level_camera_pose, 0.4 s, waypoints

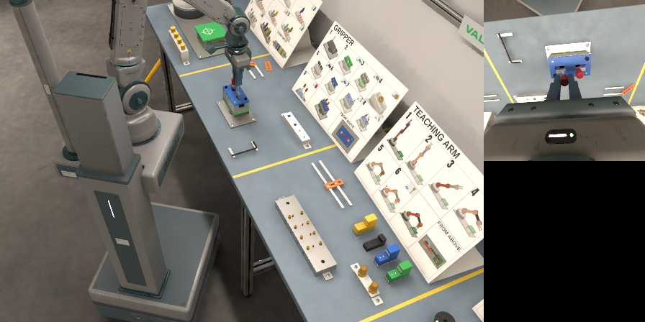R -14 999 1286, 0 100 1, -38 0 92, 14. Base. Camera 1160, 0 74 67, 100 0 0
R496750571500600501462500592014 B500500500

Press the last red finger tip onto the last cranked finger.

R496752571500600501462500592000
